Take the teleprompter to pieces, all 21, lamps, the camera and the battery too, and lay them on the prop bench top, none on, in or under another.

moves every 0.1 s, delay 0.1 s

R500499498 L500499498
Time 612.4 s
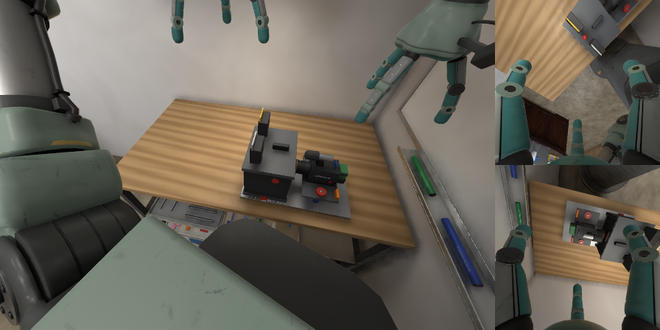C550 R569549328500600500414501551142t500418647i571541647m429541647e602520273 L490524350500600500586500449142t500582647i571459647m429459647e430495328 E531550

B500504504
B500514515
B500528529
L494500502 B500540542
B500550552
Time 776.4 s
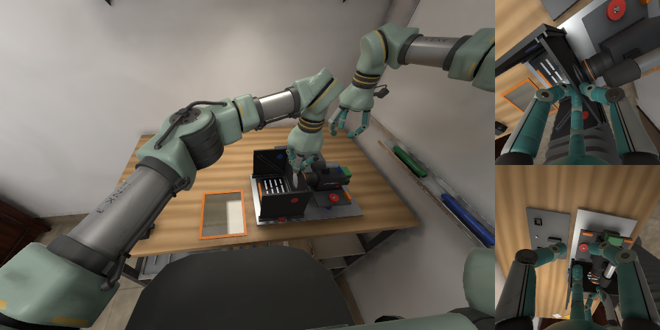C546 R578587373500600500476500403040t500472647i524514647m476514647e604522307 L538601344500600500599500510000t500511646i506496645m495496645e475549313 E494546

L498493498
L498493499
L498493499
L499493498
L499492498
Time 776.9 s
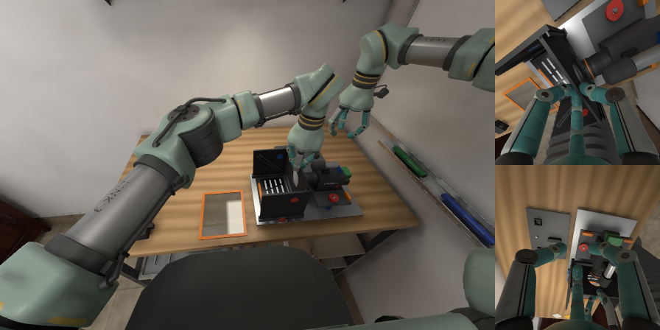C546 R578587373500600500476500403040t500472647i524514647m476514647e603522307 L538599344500600500599500510000t500511646i506496645m495496645e475548313 E494546

L499492498
L499492498
L499493498
L499494498
hold
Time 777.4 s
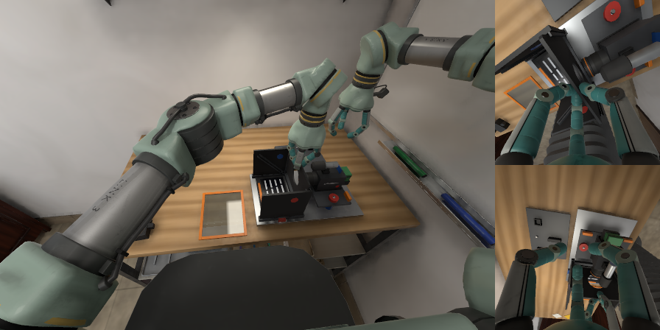C546 R578587373500600500476500403040t500472647i524514647m476514647e604522307 L538597344500600500599500510000t500511646i506496645m496496645e475546313 E494546

hold
hold
hold
R499497498e498501503 L498497498e503500499
R499492498e498496503 L498492498e503495499
R499484498e498488503 L498484498e503487499
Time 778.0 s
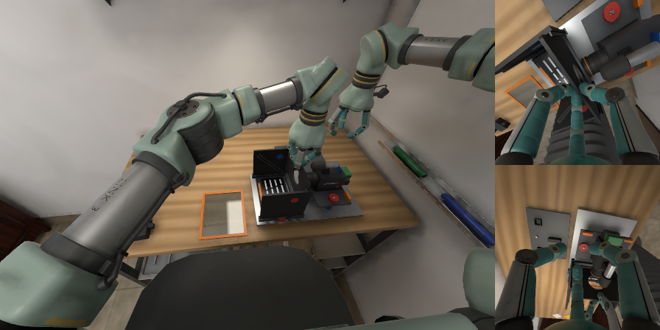C546 R578587373500600500476500403040t500472647i524514647m476514647e604522307 L538596344500600500599500510000t500511646i506496645m496496645e475546313 E494546

R499475499e497480503 L499475498e503478499
R499467499e496473503 L499467498e504470498
R499465498e496472503 L499465498e504468498
R499466498e496473503 L498466498e504470498
R499471498e497476503 L498471498e504474499
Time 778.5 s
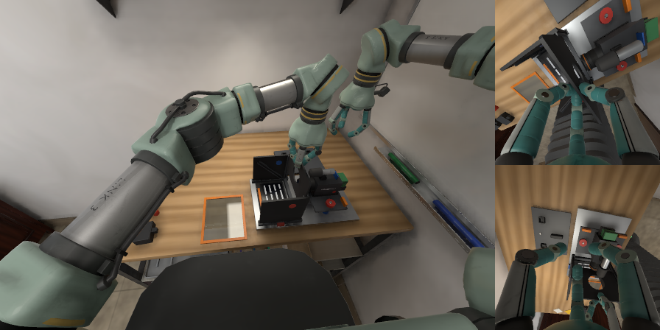C546 R578586374500600500476500403040t500472647i524514647m476514647e604522308 L539594345500600500599500510000t500511646i506496645m496496645e475546314 E494546

R499472499e497476503 L499472499e504474499
R499472499e497475504 L499472499e504474499
R499470498e497473503 L499470499e504472499
R499470498e497474503 L499470498e503472499
R499471498e497475503 L498471498e503473499
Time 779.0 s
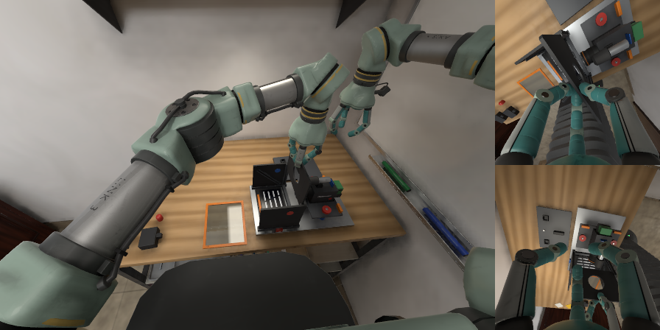C546 R580586371500600500476500403040t500472647i524514647m476514647e605522305 L540595342500600500599500511000t500511646i506496645m496496645e477546310 E494546

R499472498e497476504 L498472498e503474499
R499473498e497476504 L498473498e503474499
R499476498e498478504 L499476498e503477499
R499483498e498483504 L499483498e503483499
hold
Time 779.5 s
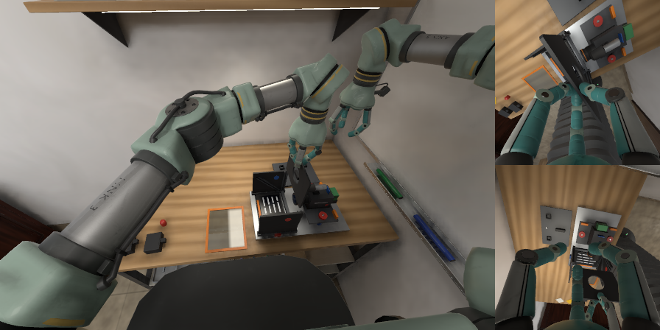C545 R579584372500600500474500403040t500472647i524514647m476514647e603520306 L539593344500600500600500509000t500511646i506496645m496496645e475544314 E494546

hold
hold
hold
hold
hold
E500490
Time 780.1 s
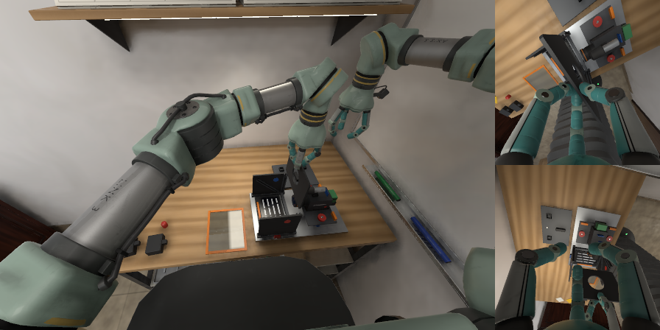C545 R576591376500600500476500403040t500472647i524514647m476514647e602525311 L536600347500600500599500511000t500511646i506496645m496496645e473550316 E494546

E500465
E500432
E500405
E500395
E500406
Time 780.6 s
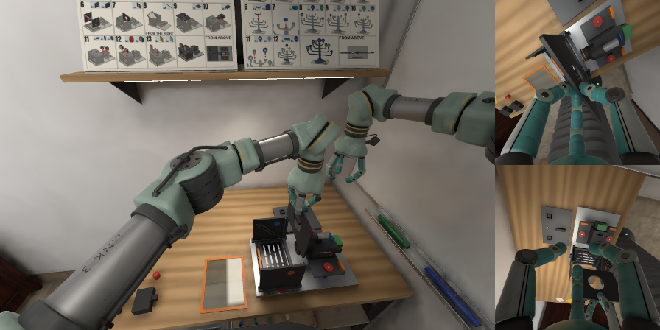C534 R575592369500600500476500403040t500472647i524514647m476514647e601526303 L535601340500600500599500511000t500511646i506496645m496496645e472551309 E494530

E500436
hold
hold
hold
hold
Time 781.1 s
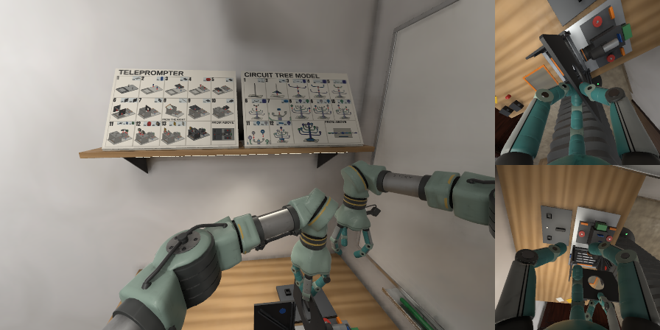C515 R579600369500600500476500403040t500472647i524514647m476514647e604534303 L539609340500600500599500511000t500511646i506496645m496496645e476558309 E494514

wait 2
E500502
E500517
E500545
E500577
E500600
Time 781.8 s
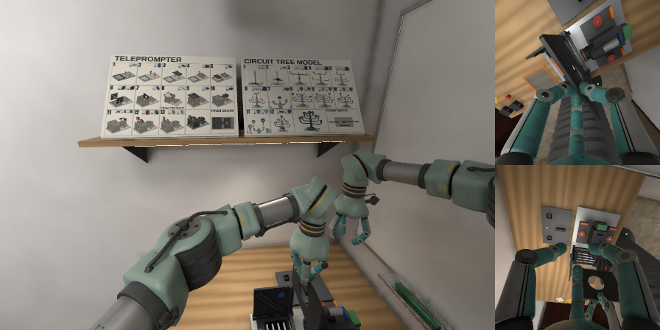C518 R579599370500600500476500403040t500472647i524514647m476514647e604534304 L539608341500600500599500510000t500511646i506496645m496496645e475558310 E494520

E500604
E500586
E500554
hold
hold
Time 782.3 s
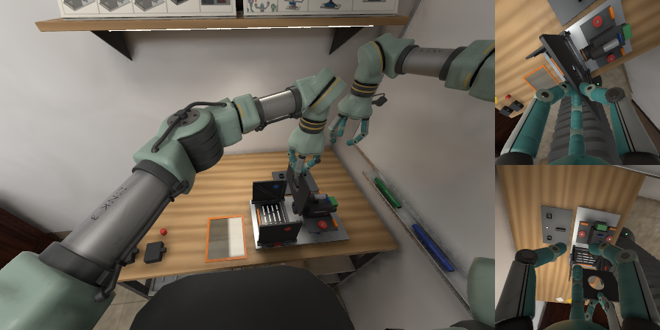C544 R576592376500600500476500403040t500472647i524514647m476514647e602526310 L536601347500600500599500511000t500511646i506496645m496496645e473550315 E494545

hold
hold
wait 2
L494498499501499499500
L488498500501497498500
L477497503502495495500
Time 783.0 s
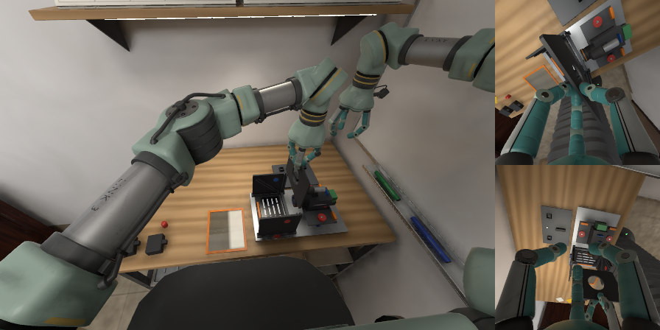C545 R576591376500600500476500403040t500472647i524514647m476514647e602525311 L536600347501600500599499511000t500511646i506496645m496496645e473550316 E494546

L465496506502492492500
L452495509502489489500
L443494510503487488500
L439494512503486487500e424526506
Re497503504 L440495514504486486500
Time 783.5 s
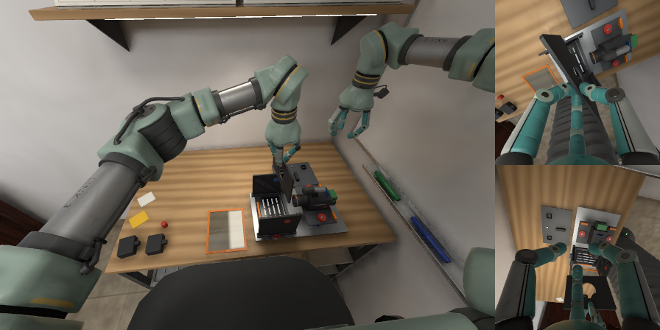C545 R576591376500600500476500403040t500472647i524514647m476514647e602525311 L521599351512599504596487524000t500511646i506496645m496496645e454554320 E494546

L446498516505486485500
L454500519507486485500
L464504522509486485500e455536490
L471508524510486486500
L477510526511485485500
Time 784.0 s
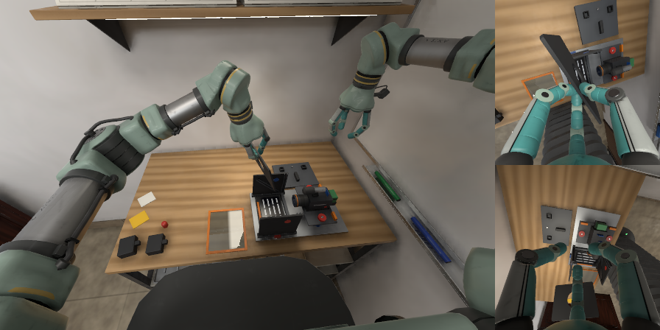C545 R576591376500600500476500403040t500472647i524514647m476514647e602526311 L503599358529594517586466539000t500511646i506496645m496496645e428565319 E494546

L480511527511485485500
L482512528512485485500e477537486
L482511529512486485500
L481510529512486485500e481533484
L481510529512486485500
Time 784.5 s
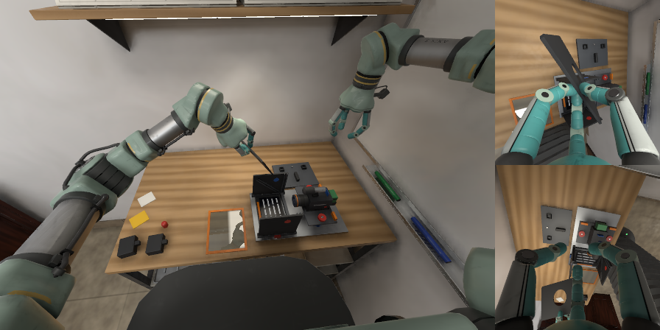C545 R576591376500600500476500403040t500472647i524514647m476514647e603526311 L496604370542583537569445547000t500511646i506496645m496496645e418580314 E494546

L481509529512485485500
L481510528513485485500
L482511527513485485500
L483511527512486486500
L486513528512487487500
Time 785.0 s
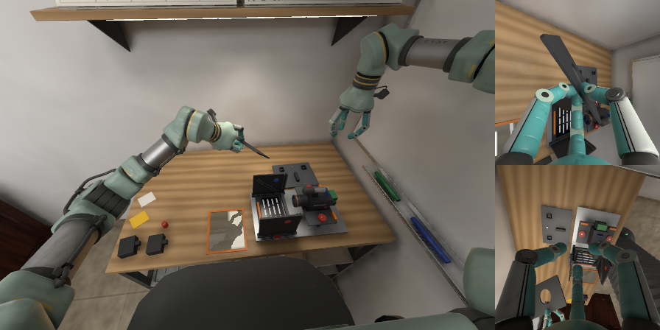C545 R576592376500600500476500403040t500472647i524514647m476514647e603526311 L490608383547566558546425548000t500511646i506496645m496496645e413594307 E494546

L490515529511488488500
L496519528510490490500
L502522527509491491500
L508524527508493493500
L512525527508493495500e529515499
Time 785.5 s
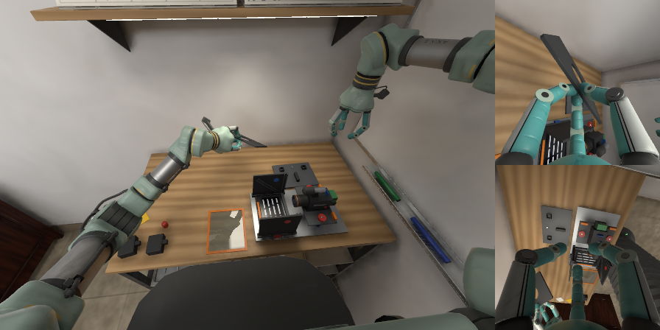C545 R576592376500600500476500403040t500472647i524514647m476514647e603526311 L488615395546551572528414543000t500511646i506496645m496496645e417607301 E494546

L513523526507495496500e524505504
L513520523506495497500e518498507
L509514517
L507509511503498498500e509494507
L503505506
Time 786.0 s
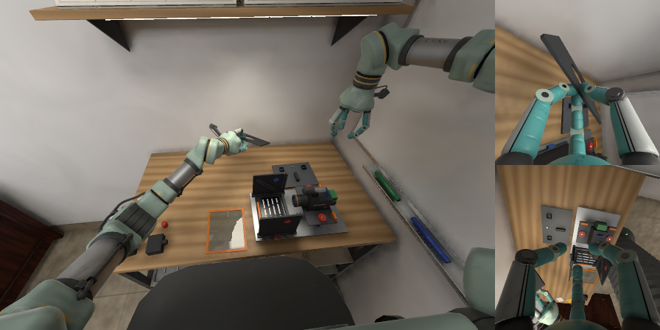C545 R576591376500600500476500403040t500472647i524514647m476514647e602526311 L492623405544543579521410538000t500511646i506496645m496496645e425610301 E494546

hold
hold
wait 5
Le500496503
hold
hold
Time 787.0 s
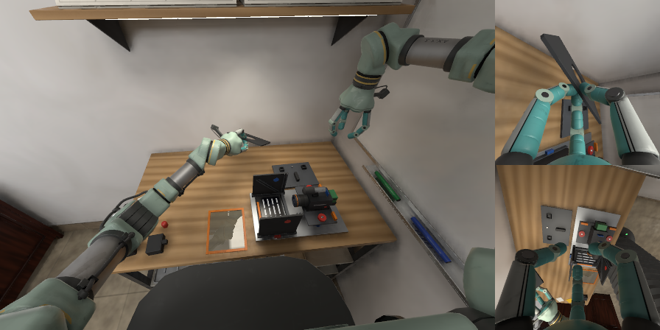C545 R576591376500600500476500403040t500472647i524514647m476514647e602526311 L493625406544542579520409537000t500511646i506496645m496496645e426609302 E494546

hold
hold
hold
R499502498e496506504 L500502498e502502502
R499509498e496512504 L500508498e502509501
R499518498e496521504 L500517498e502518501
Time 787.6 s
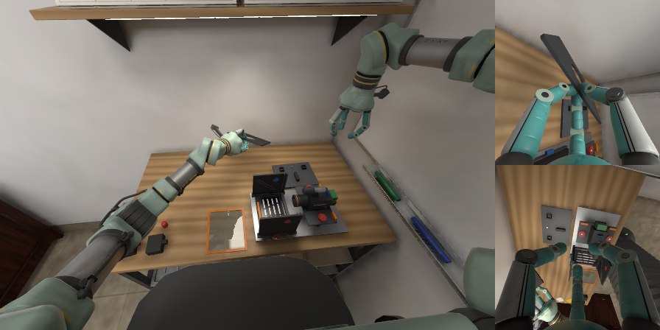C545 R576591376500600500476500403040t500472647i524514647m476514647e602526311 L493625406544542580520409537000t500511646i506496645m496496645e426608302 E494546

R499526498e496529504 L499526498e503526501
R499533499e497535504 L499533499e504531500
R499534499e497535504 L499534499e504532500
R499532498e497534504 L499531499e503530500
R499528498e496531503 L499528498e502528501
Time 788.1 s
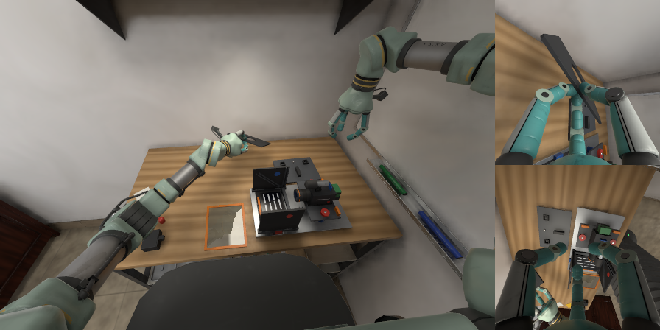C547 R578592372500600500476500403040t500472647i524514647m476514647e604525307 L495626402544542579521409537000t500511646i506496645m496496645e427607299 E494546

R499526498e496530503 L499526498e502527501
R499525498e496529504 L499525498e502527502
R498525498e496530504 L499525498e502527502
R499526498e496530504 L500526499e502527502
R499526498e496531504 L500526499e502528502
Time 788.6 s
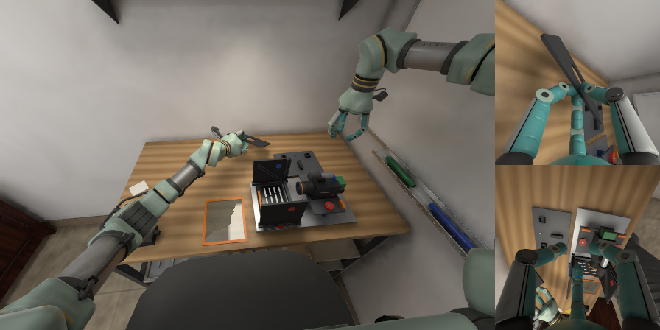C546 R575588371500600500477500403040t500472647i524514647m476514647e601521306 L491622401543542580520409537000t500511646i506496645m496496645e425603297 E494546

R499525498e496530503 L499524499e501527502
R499520499e495527503 L499519498e500524503
L499511498
hold
hold
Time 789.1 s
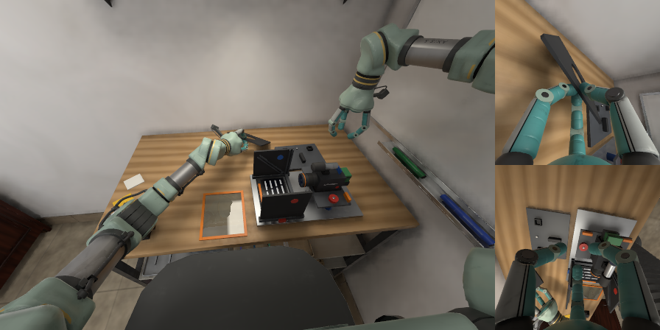C546 R579588373500600500476500403040t500472647i524514647m476514647e604522307 L496621403544542579520409537000t500511646i506496645m496496645e428605300 E494546

hold
R499500498
hold
hold
L498501499501501500500
L496503498501502500500t500482490i480512485m520513484
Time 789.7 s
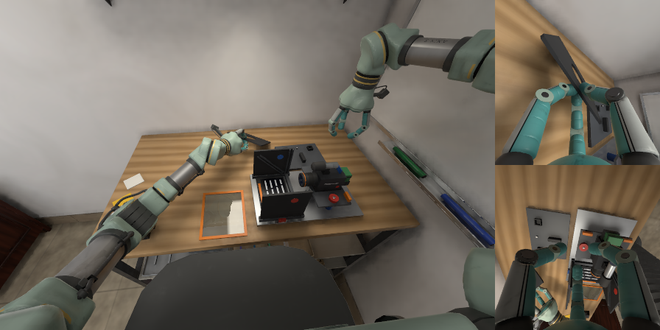C546 R579588373500600500476500403040t500472647i524514647m476514647e604522307 L496621403544542579521409537000t500511646i506496645m496496645e428605300 E494546

L495508499500505500500t500484492i483511488m517512487
L494512499500508500500t500486492i484510489m516511488
L494514500500509500500t500487493i486509490m514510489
L493513500501508499500i486508491m513509490
L493511499t500488494i487508492m513509491
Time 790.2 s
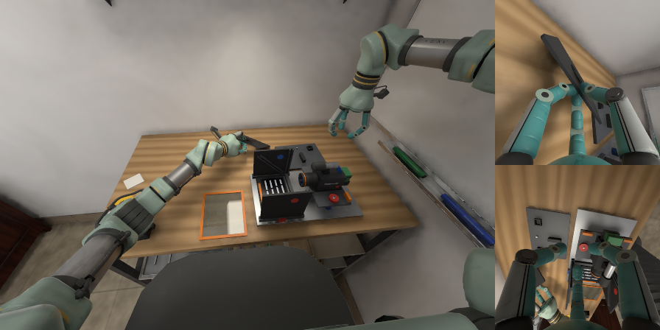C546 R579588373500600500476500403040t500472647i524514647m476514647e604522307 L495625403549542576523409535001t500512646i506496645m496496645e425603300 E494546

L494509497m513509491
L496510496500501500500i488508492m512508491
L498510496t500489494
L498510496m512508492
L498510496
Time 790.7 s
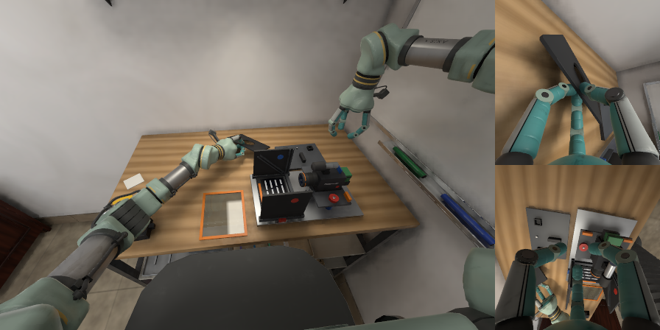C546 R579588373500600500476500403040t500472647i524514647m476514647e604522307 L493629403553542574524409534001t500511646i506496645m495496646e424604300 E494546

L498511495
L498511495
L499508496i489508493
L499505497t500490495
hold
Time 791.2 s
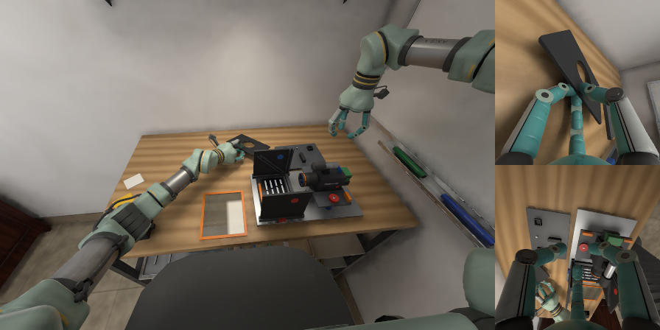C546 R579588373500600500476500403040t500472647i524514647m476514647e604522307 L492634402553542574524409534001t500511646i506495646m495495646e424606298 E494546

hold
hold
hold
L500499498t500504499
Lt500506501
Lt500510503
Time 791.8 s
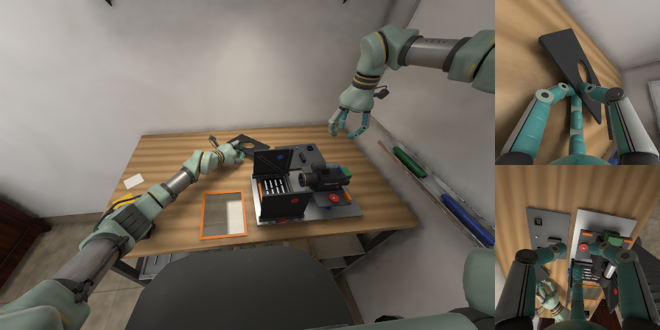C546 R579588373500600500476500403040t500472647i524514647m476514647e604522307 L492635402553542574524409534002t500512646i506495646m495496646e424606298 E494546

Lt500510503m512506492
Lt500510503
Lt500510502
Lt500511502
Lt500511501
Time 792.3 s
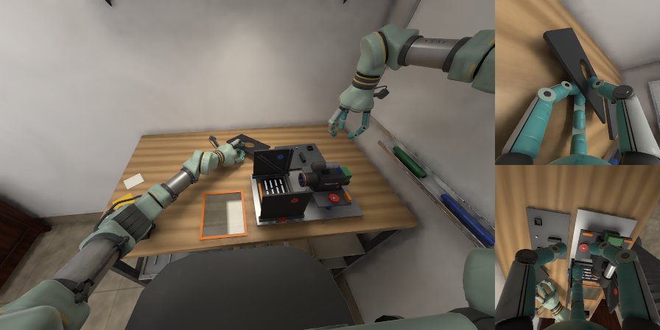C546 R579588373500600500476500403040t500472647i524514647m476514647e604522307 L492635402553542574524409534010t500529650i506501644m495501644e424606298 E494546

Lt500511501
Lt500511501
Lt500511500
Lt500511500
Lt500511499
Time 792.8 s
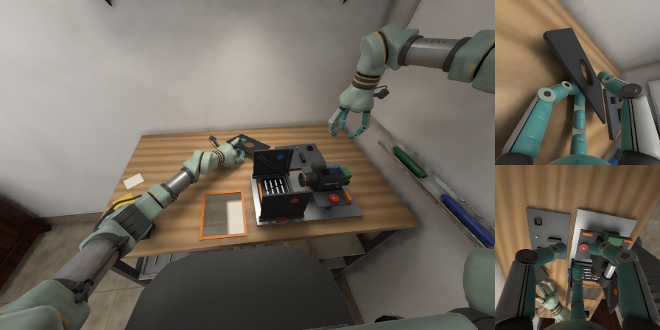C546 R579588373500600500476500403040t500472647i524514647m476514647e604522307 L492635402553542574524409534022t500546652i506501644m495501644e424606298 E494546

Lt500511499
Lt500511499
L499498499498500501500t500511498
L499497499496500503500t500511498
L500497500492500505500t500511497
